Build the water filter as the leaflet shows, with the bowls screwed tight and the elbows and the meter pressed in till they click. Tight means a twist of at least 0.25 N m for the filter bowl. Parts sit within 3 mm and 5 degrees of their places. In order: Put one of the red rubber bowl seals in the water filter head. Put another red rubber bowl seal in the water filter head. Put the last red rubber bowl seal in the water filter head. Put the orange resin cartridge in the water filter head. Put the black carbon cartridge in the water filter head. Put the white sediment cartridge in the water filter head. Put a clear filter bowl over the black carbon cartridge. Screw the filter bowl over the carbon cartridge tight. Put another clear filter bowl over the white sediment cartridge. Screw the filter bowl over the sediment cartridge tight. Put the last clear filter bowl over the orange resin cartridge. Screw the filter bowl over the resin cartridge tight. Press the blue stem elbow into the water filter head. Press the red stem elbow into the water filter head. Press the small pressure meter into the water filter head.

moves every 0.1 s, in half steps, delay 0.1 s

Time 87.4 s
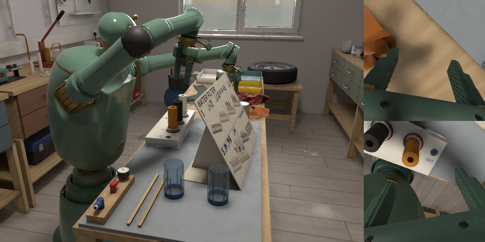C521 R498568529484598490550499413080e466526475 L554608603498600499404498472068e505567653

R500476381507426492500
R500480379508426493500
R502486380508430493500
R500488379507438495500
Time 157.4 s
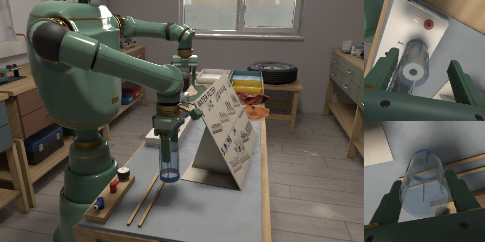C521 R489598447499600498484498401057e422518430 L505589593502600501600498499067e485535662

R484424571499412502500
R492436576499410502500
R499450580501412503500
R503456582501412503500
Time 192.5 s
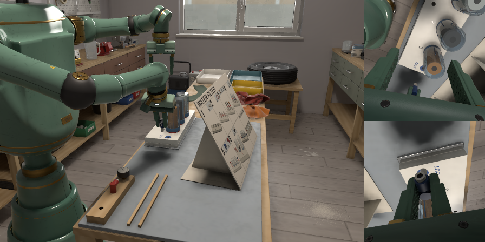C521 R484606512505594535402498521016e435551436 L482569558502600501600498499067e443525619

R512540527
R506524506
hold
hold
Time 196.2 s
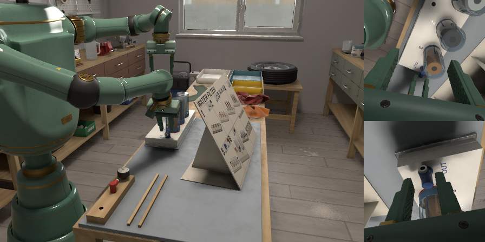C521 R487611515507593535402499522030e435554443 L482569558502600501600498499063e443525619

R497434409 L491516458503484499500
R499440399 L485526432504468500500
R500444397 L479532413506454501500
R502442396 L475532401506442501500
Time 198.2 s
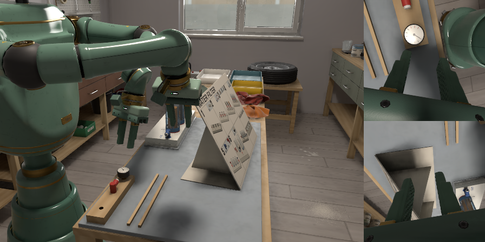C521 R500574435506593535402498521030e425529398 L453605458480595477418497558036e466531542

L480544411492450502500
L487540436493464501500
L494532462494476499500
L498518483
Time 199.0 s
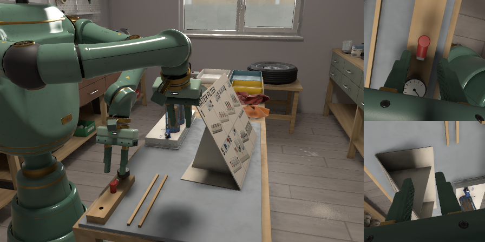C521 R500574435506593535402498521030e425529398 L449616439490594466403498524036e459538526

L499526477500496500500
L498534471500496500500
L498534474500496500500
L499528486
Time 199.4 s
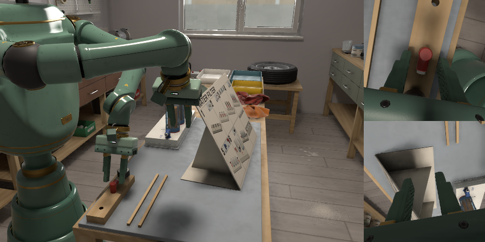C521 R500575435506593535402498521030e425529398 L449622435490594467402498522036e456542522

L500520496
L500510500
hold
hold
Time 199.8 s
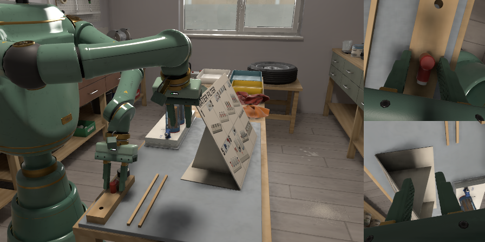C521 R500574435506593535402498521030e425529398 L449625433490594466402498521036e453546519

hold
L499500502498500499472
hold
hold
hold
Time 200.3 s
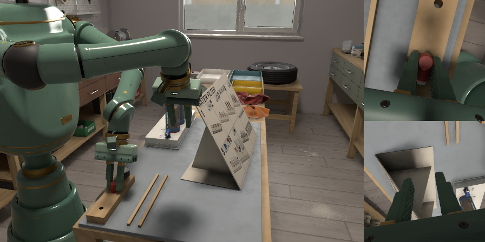C521 R500574435506593535402498521030e425529398 L449626433491593466402498521016e453546520

hold
R500498500
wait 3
L500480500
L501462503e512466502
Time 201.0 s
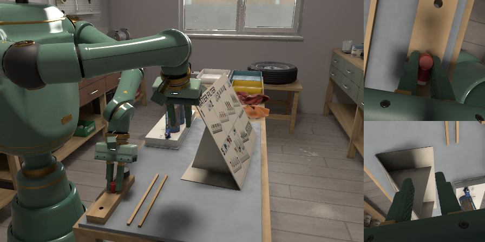C521 R500574435506593535402498521030e425529398 L449625433491593466402498521016e453546520

L505452519
L511446538
L514436558502500501500
L515426572
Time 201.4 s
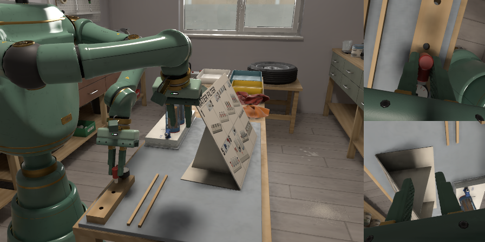C521 R500574435506593535402498521030e425529398 L451614439491593465402499521016e458538524

L518418583
L521420590
L523426595
L523438599
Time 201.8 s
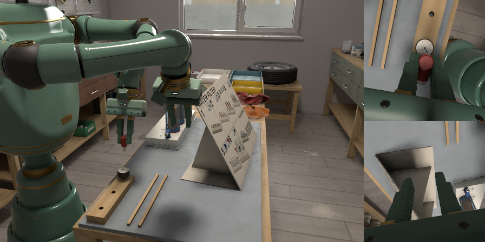C521 R500574435506593535402498521030e425529398 L456597457492593466402499521016e466524542

L523452604502502501500e506460604
L524464609e499470609
L522476613e491482612
L523484616
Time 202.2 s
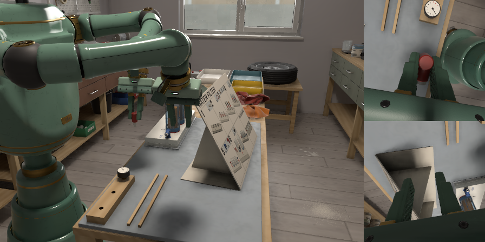C521 R500574435506593535402498521030e425529398 L461587483491594466402499522016e468515572

L523486616502502501500
L522488617
L525488616
L527490617502502501500
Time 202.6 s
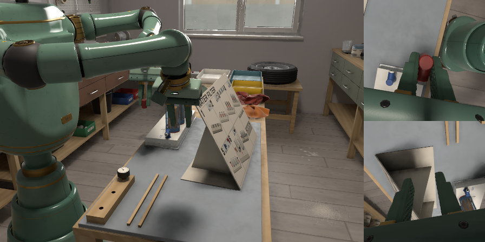C521 R500574435506593535402498521030e425529398 L466584505491594466403499522016e463515590

L527494617
L526500615
L525506616
L525510616502502501500
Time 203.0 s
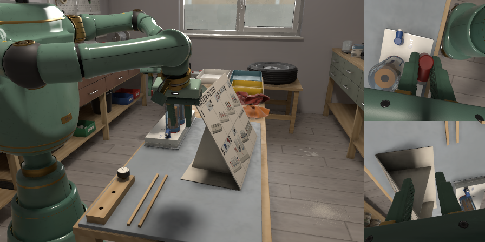C521 R500574435506593535402498521030e425529398 L473584532491594466403499523016e447519615

L527510617
L527512616
L529512617
L531510618
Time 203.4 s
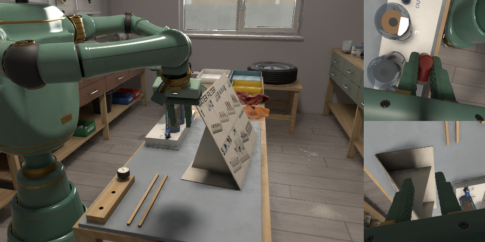C521 R500574435506593535402498521030e425528398 L478586554490593466403498524016e437522624

L530512619
L531514618
L535520611
L541530603
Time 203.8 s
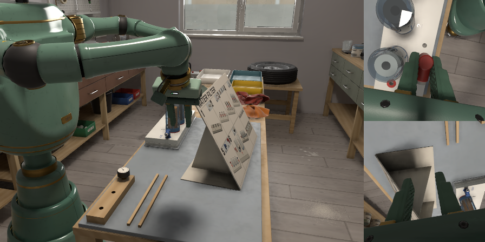C521 R500574435506593535402498521030e425528398 L486589582490593466403498524016e427525630

L555548583e529502484
L566568562e558508466
L570578534e570516452
L561584513e566532447
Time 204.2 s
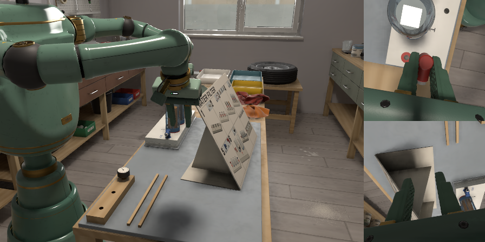C521 R500574435506593535402498522030e425529398 L499602596489593466403497524016e438527624

L538574505e548536458
L515558502e522526476
L504530500
hold
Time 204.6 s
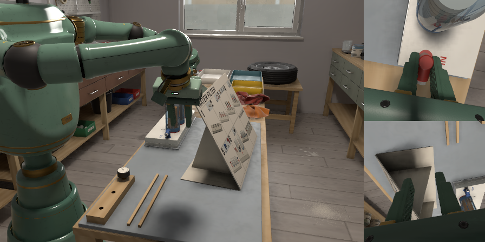C521 R500574435506593535402498521030e425529398 L504614596489594466403498524016e444532618

hold
hold
L497500501
L494502503
L491504504
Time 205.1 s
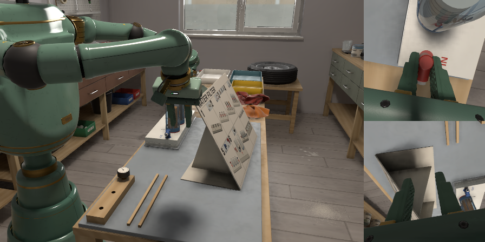C521 R500574435506593535402498521030e425529398 L504615596490594467403498524016e445532617

L491504504
L495506502
L496508500
L498510499
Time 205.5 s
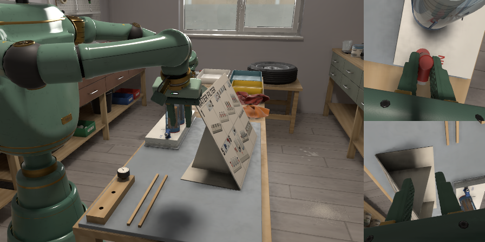C521 R500574435506593535402498521030e425529398 L503616597490594466403498524016e444533618

L497510501
L497512501
L497516501
L497522501
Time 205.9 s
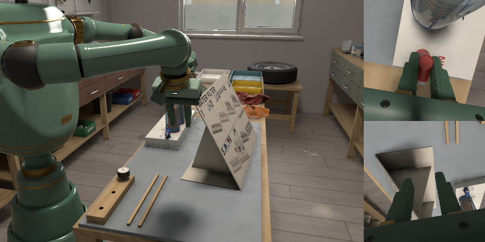C521 R500574435506593535402498522030e425529398 L503618597491594466403499524016e444534618

L496516503
L496510503
L496508503
L497506501
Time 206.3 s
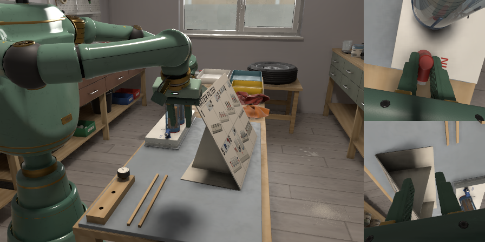C521 R500574435506593535402498521030e425529398 L503621597490594466403499524016e445535617

hold
L495504502
hold
hold
L495500504
L495498504
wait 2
L497498501500500500500
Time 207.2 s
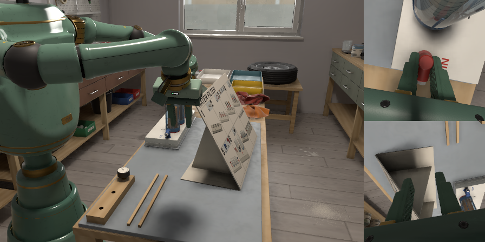C521 R500574435506593535402498521030e425529398 L503621597490593466403498523016e445535617

hold
hold
hold
L498498499
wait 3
L497498501500500500515
L498498499500500500514
hold
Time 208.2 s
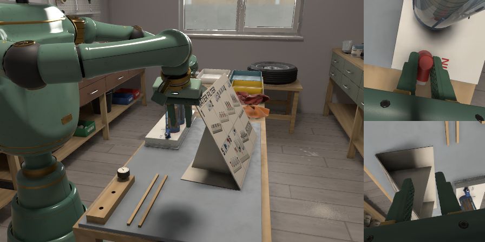C521 R500574435506593535402498521030e425529398 L503621597490594466403498523030e445535617

hold
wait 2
L499478511
L498454517
L493428508
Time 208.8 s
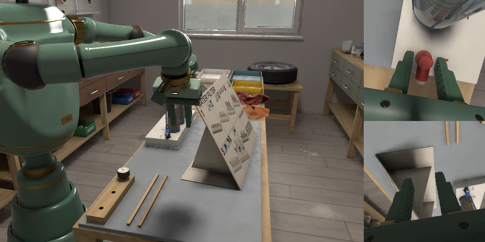C521 R500574435506593535402498521030e425529398 L503619597490594466403498523030e444535617

L489412491
L486398476
L483394461
L474410435
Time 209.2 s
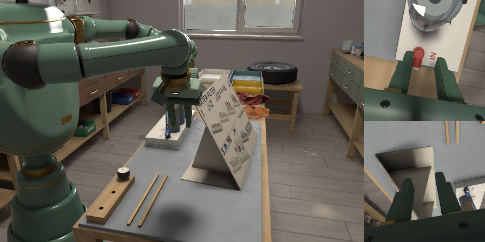C521 R500574435506593535402498521030e425529398 L501601596490594466403498523030e439528623

L466436413500502500526e488474509
L459464397
L458486390499498502500
L458498385499488502500
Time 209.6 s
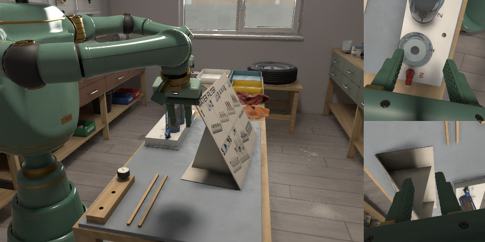C521 R500574435506593535402498521030e425528398 L495587579491594467403499524056e435522626

L458502385499478502500
L457502387500472500500e524490481
L460502386500468500500e533484473
L461504385500462500500
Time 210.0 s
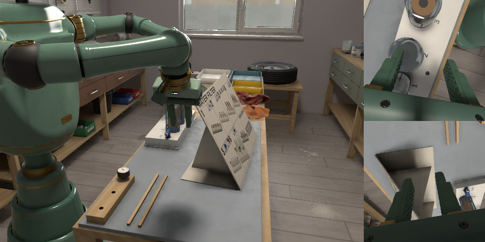C521 R500574435506593535402498521030e425529398 L485587552497594467400499506056e441520621

L460506386502458501500
L459504388502456501500
L459504388502454501500
L457506387500452500500
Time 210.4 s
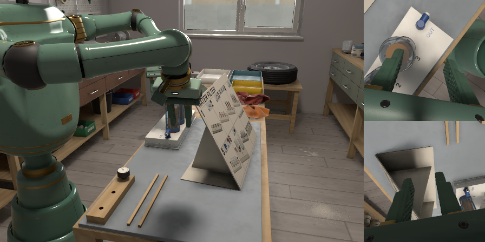C521 R500574435506593535402498521030e425529398 L478588529505595469402498479056e449517612

L454512388500452500500
L453518392501450503500
L452524393501450503500
L452530396502450501500e534490347
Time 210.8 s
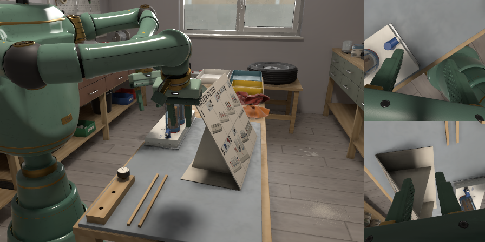C521 R500574435506593535402498521030e425529398 L468592502516595475420498441056e465512580

L453534399502452501500
L451536398499454502500
L453538399499456502500
L453538399501460503500
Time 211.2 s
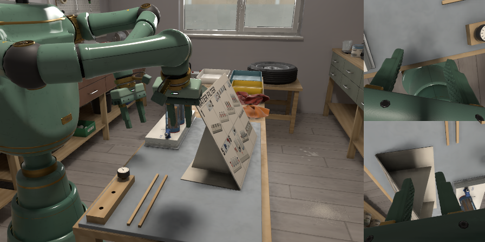C521 R500574435506593535402498521030e425529398 L460598482522596482442498418056e468513555

L453538399499462502500
L457542403499466502500
L466544413499472502500
L484544438500482500500e468554441
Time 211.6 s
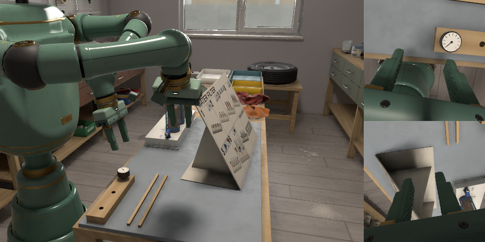C521 R500574435506593535402498521030e425529398 L452607461525596490468498405056e461519527

L499538465498488499500e483558472
L503522486e496538495
L502508496
hold
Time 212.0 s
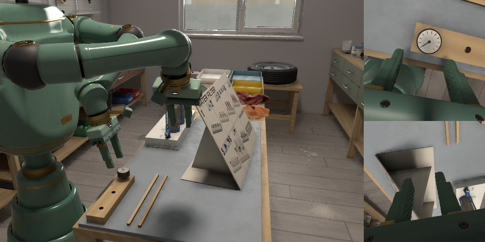C521 R500574435506593535402498521030e425529398 L450615452526596493478498402056e456529519

hold
L509512496500502500500
L522524494
L525530491500504500500
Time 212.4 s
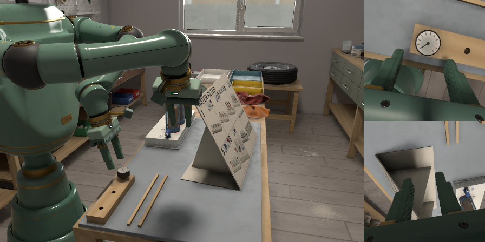C521 R500574435506593535402498521030e425529398 L452617451526596492477498403056e456532519

L524532490
L515528494500502500500
L503522499e498528504
L497512501
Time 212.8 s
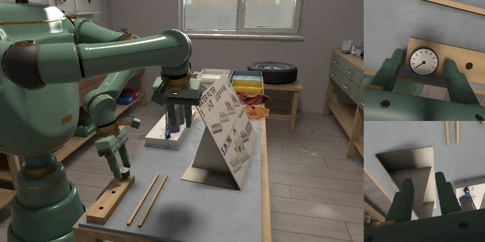C521 R500574435506593535402498521030e425529398 L456623449525596492476498403056e455536518

hold
L500498500
L500498500500500500471
hold
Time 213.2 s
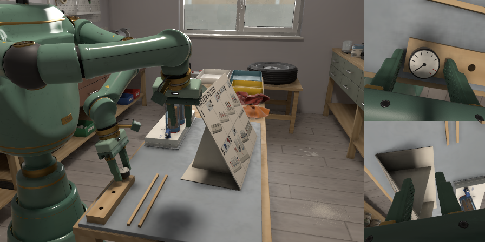C521 R500574435506593535402498521030e425529398 L456624449525596492476498403054e455539519

hold
hold
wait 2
L499484502
L501466503
